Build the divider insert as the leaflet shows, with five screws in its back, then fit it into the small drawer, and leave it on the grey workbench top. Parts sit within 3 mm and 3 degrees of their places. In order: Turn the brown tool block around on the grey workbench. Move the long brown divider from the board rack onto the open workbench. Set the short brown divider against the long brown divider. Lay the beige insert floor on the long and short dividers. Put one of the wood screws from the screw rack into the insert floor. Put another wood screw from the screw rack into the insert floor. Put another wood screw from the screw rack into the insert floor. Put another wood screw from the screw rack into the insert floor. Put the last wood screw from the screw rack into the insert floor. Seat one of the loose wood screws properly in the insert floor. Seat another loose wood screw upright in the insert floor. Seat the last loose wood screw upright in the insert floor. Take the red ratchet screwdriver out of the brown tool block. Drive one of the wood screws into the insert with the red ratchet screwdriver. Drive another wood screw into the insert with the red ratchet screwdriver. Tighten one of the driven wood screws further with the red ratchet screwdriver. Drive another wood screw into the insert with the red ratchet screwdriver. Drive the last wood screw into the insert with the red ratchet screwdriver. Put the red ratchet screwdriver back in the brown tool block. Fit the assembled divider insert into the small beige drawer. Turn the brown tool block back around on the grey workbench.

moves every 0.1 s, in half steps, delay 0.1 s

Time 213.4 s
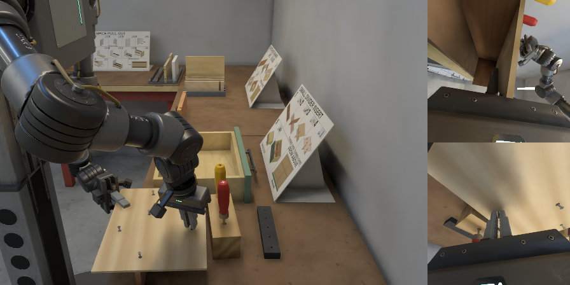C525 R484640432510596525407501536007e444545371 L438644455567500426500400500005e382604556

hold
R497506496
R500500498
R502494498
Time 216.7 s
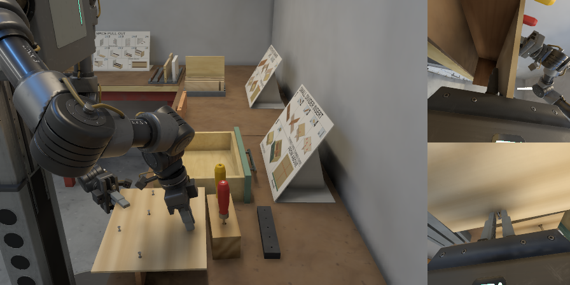C525 R484642433526597500501500600024e445555377 L438644455567500426500400500005e382604557

R500496500
R498482498
R498468498
R500468498
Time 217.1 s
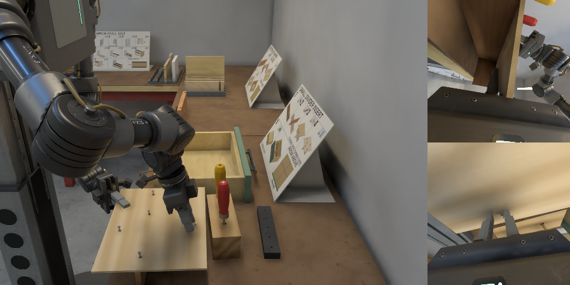C525 R483640433526596500502500600024e445553376 L438644455567500426500400500005e382604557

R500480500
R500490500
hold
hold
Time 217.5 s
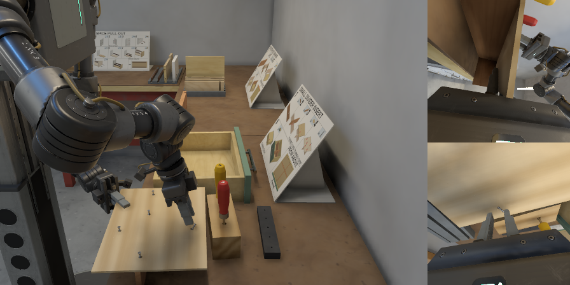C525 R483636433526596500502500600024e446552376 L438644455567500426500400500005e382604557

hold
R503504506497470510492e513488506
R505508509495440521500
R512510512493424525500
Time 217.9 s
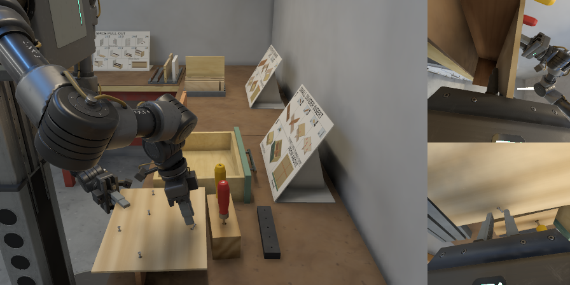C525 R484636433520598503483501598016e448550377 L438644455567500426500400500005e382604557

R514512512491422525500
R512510511489424524500
R509508507489430520500e547482550
R505508503492452513500
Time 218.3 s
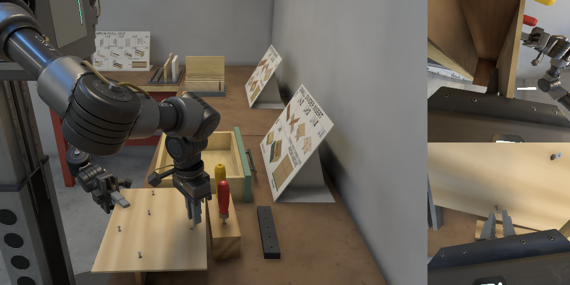C525 R486639435504600503441500580016e454548383 L438644455567500426500400500005e382604557

R502508500
R500506498498496500500
hold
hold
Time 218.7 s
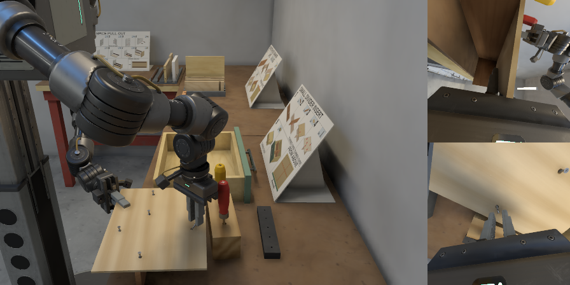C525 R487640435500600500429500570016e458547388 L439644455567500426500400500005e382604557

hold
hold
hold
R498502498
R496506499
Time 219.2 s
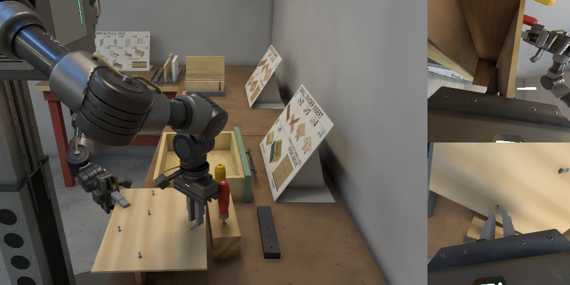C525 R487640435500600500429500570016e458547388 L439644455567500426500400500005e382604556

R496512499
R498514498
R500510500
hold
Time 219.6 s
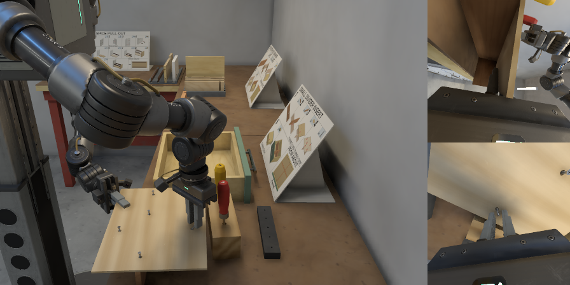C525 R486642435500600500429500571016e458548388 L438644455567500426500400500005e382604556

hold
R500500500500500500497
hold
R500500500500500500497
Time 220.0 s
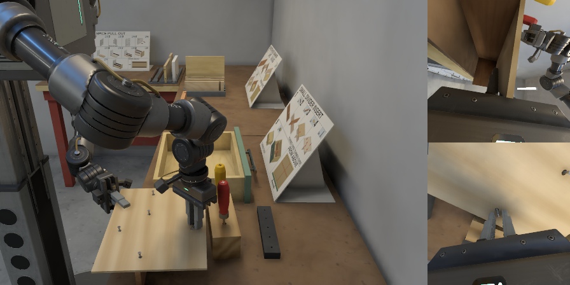C525 R486642435500600500429500571013e458548388 L438644455567500426500400500005e382604556

hold
R500500500500500500497
hold
hold
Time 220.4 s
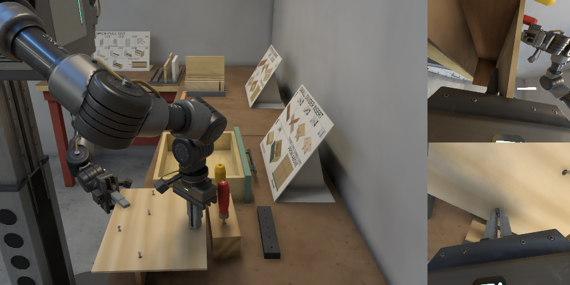C525 R486642435500600500429500571007e458548388 L438644455567500426500400500005e382604556

hold
R500498498
R500496498
R497494496
R495494495
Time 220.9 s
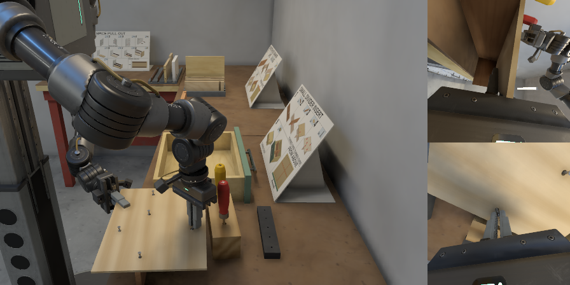C525 R486642435500600500429500571007e458548388 L439644455567500426500400500005e382604557

R493494491
R493496491
R493498491
R493500493
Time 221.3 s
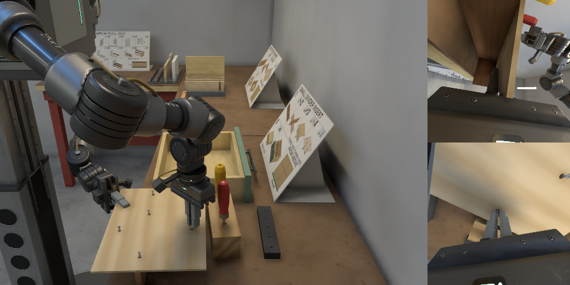C525 R485641433500600500429500571007e457547386 L438644455567500425500400500005e383604557

hold
hold
hold
R500500500511482492500
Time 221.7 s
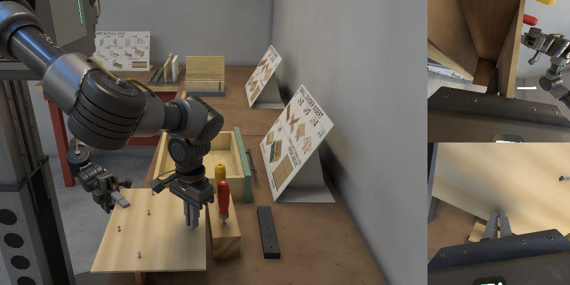C525 R484641433500600500429500571007e456547385 L438644455567500425500400500005e383604557

R500498502522462483500
R500496500529446480500
R498498500532442481500
R498498498534440483500
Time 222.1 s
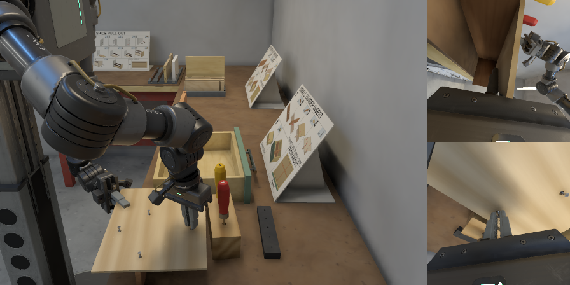C525 R484641433508599515413499550007e450547377 L438644455567500426500400500005e382604557

R500498500535440487500
R502498498535442491500
R504500499535448493500
R504500497534464495500
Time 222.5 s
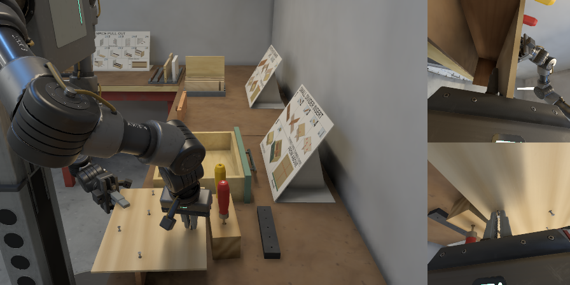C525 R484640432504592540401499511007e442546369 L438644455567500426500400500005e382604556

R504502499530480498500
R502500500526492498500
R500500502524498499500
R500500502516502500500
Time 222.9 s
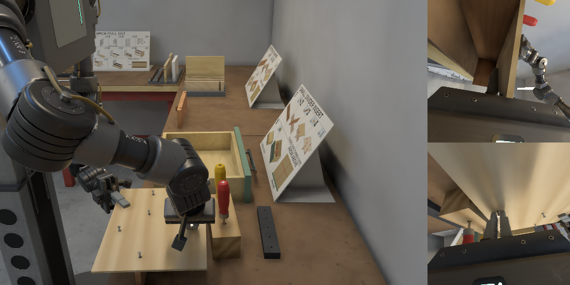C525 R484641432499582558400500498007e440547368 L438644455567500426500400500005e382604557

hold
hold
hold
hold
hold
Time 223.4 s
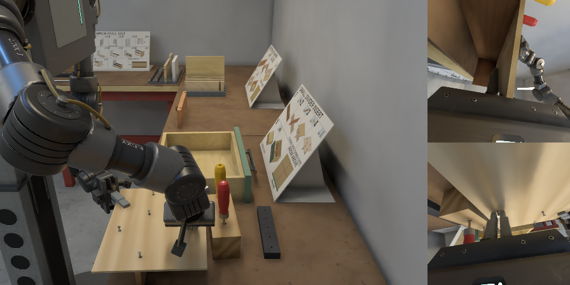C525 R484641432499579562400500499007e439548368 L438644455567500426500400500005e382604556

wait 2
R498502500506500501500
R498500498512500500500
R498500498514500500500
R500498498514500500500
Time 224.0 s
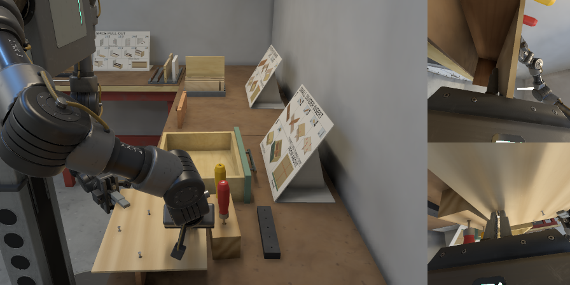C525 R484641432499576566400500498007e438549368 L438644455567500426500400500005e382604556

R498500500
R498502500504500499500
R498502502
R500502502
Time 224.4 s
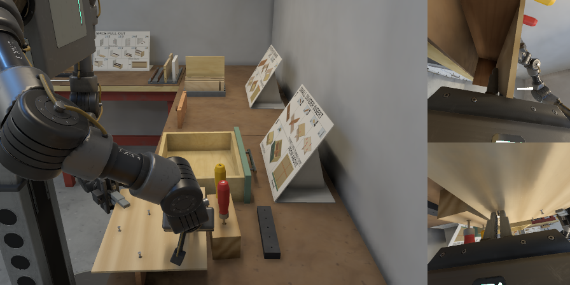C525 R484641432499572569400500498007e438550368 L438644455567500426500400500005e382604556

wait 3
R500502500500500500497
R500504500
R500504502494500501500e508492501
R500504502486500500500
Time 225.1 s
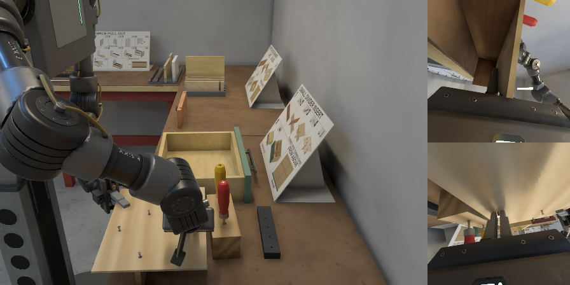C525 R484641432499572569400500499007e438550368 L438644455567500426500400500005e382604556

R500504502480500501500
R500502502476500499500
R501504504474500500500
R500504502474500500500
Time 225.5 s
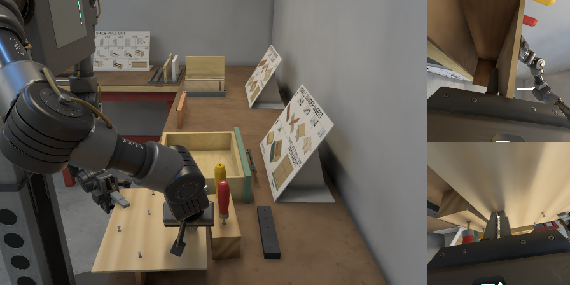C525 R484641432499581559400500498007e440548368 L438644455567500426500400500005e382604556

R500504502476500499500
R500504502476500499500
R500504502478500501500
R500504502482500500500
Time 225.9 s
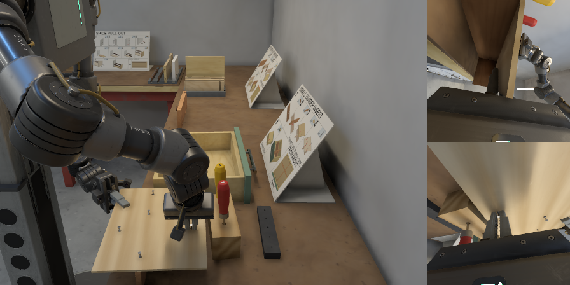C525 R484642433500590544400501498007e443546370 L438644456568500426500400500005e382604557

R500504502488500500500
hold
hold
hold
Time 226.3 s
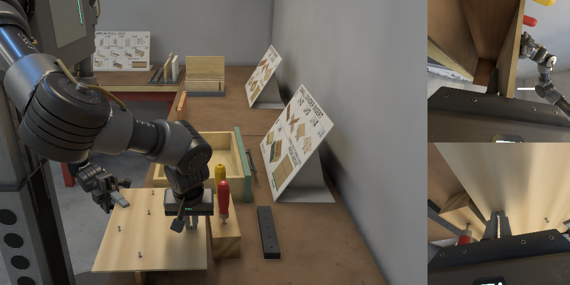C525 R484642433500593537400501498007e445545371 L438644456568500426500400500005e382604557

R502504502
R502504502498506502500
R502504502498534500500
R502504502500568500500
R500504498500588500500
